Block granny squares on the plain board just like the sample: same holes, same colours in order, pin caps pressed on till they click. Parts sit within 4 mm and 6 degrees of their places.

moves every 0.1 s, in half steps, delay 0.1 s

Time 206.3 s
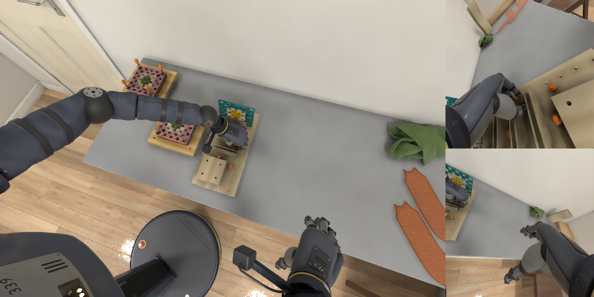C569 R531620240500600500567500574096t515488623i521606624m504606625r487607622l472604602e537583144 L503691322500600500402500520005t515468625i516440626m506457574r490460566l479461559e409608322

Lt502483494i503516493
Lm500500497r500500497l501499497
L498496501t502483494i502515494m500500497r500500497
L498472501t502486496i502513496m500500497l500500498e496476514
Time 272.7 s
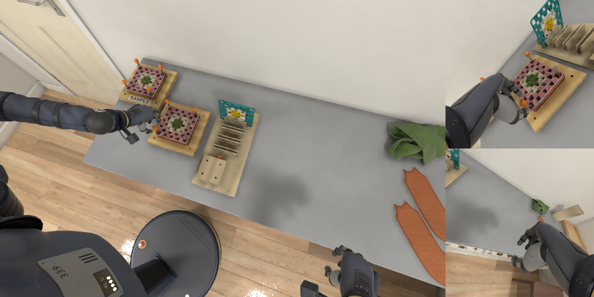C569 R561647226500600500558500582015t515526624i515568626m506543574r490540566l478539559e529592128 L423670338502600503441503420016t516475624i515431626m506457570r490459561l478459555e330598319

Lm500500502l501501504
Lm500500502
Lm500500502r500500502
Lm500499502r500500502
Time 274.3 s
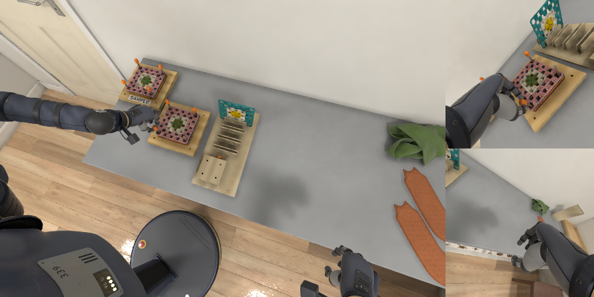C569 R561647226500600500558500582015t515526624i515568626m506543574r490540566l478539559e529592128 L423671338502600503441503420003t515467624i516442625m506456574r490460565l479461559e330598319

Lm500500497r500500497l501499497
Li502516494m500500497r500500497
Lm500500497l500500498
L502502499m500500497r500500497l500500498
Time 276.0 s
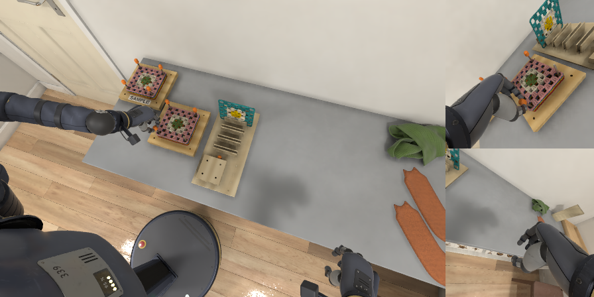C569 R561647226500600500558500582015t515526624i515568626m506543574r490540566l478539559e529592128 L423671338502600503441503420005t515468624i516441625m507455563r490458556l478458551e330598319

Lt500503500i499496500
Lt500507500i499492500m500500502r500501502l500500502
Lt501506500m500500504r500503503l501502505
Lt501504500m500501504r500501506l500502503
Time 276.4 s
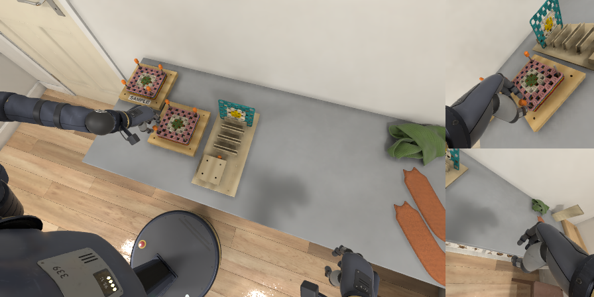C569 R561647226500600500558500582015t515526624i515568626m506543574r490540566l478539559e529592128 L423671338502600503441503420012t514473624i515435625m507456565r490459558l478458552e330598319

Lm500500503l501502505
Lt500498500i500502500m500500507r500499506l501501505
L498500501t500493499i501507499m500500505r500500503l501501504
L498502501t500496500i501505500m500500505r500500503
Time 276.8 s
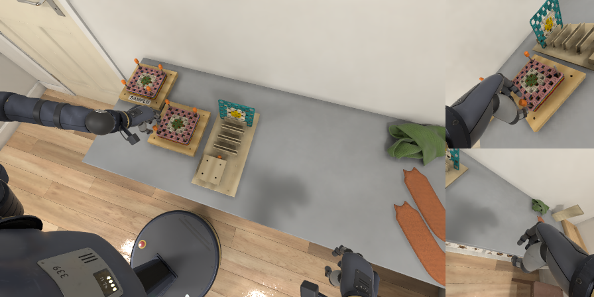C569 R561647226500600500558500582015t515526624i515568626m506543574r490540566l478539559e529592128 L423671338502600503441503420013t515473624i515434625m507456572r490460565l479461559e330598319

Lt500497500i501505500l500500501
Lt500498501i500503501
Li500504500
Lt500497500i500505500
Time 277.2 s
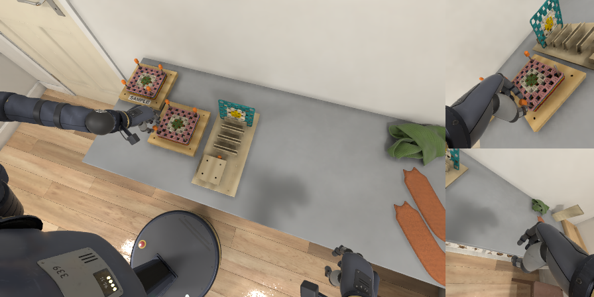C569 R561647226500600500558500582015t515526624i515568626m506543574r490540566l478539559e529592128 L423671338502600503441503420007t515470624i516438626m507456574r490460566l479461560e330598319

Lt500495500i501506500
Lt500498500i500502500
Lt500492498i501507497m500500499r500500499l500500499
Lt501486495i502514494m500500497r500500497l500500497
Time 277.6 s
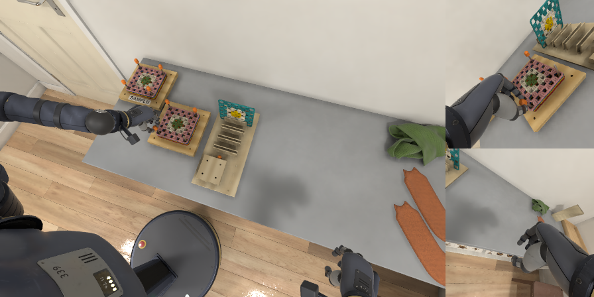C569 R561647226500600500558500582015t515526624i515568626m506543574r490540566l478539559e529592128 L423671338502600503441503420004t515468625i516441626m507456574r490460566l479461560e330598319

Lt502482494i503517493l501500497
Li503516494m500500497r500500497
Li503517494m500500497r500500497l501499497
Lm500500497
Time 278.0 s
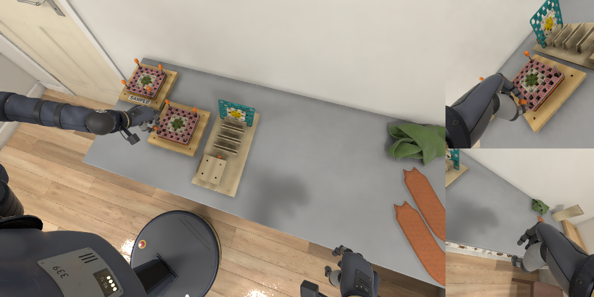C569 R561647226500600500558500582015t515526624i515568626m506543574r490540566l478539559e529592128 L423671338502600503441503420002t515467624i516442625m507456570r491460562l479461556e330598319

L500502500m500500497r500500497
L500504500m500500497r499500497l500500498
L500506500
L498506501t502483494m500500497r500499497l500500498
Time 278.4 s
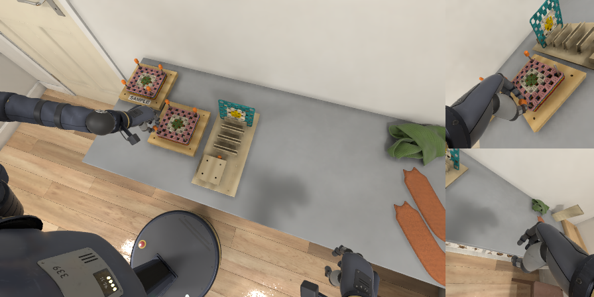C569 R561647226500600500558500582015t515526624i515568626m506543574r490540566l478539559e529592128 L423671338502600503441504420002t515467624i516443625m507456567r490460559l479460553e330598319

hold
L497508500m500500497r500499498l500499498
hold
hold
L497502500t502486496i502514495m500499499r500499499l500499500
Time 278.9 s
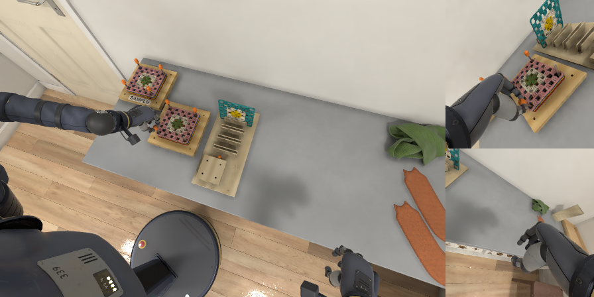C569 R561647226500600500558500582015t515526624i515568626m506543574r490540566l478539559e529591128 L423672338502600503441504420002t515466624i516442625m507456564r490459557l479459551e330598319

L498500501t501494498i501506498
L498498501t500501500i500499500m500500501r500500501l500501500
L500496500t500502500i500498500r500501501l500501500
L499496498t500503500i499497500m500501501
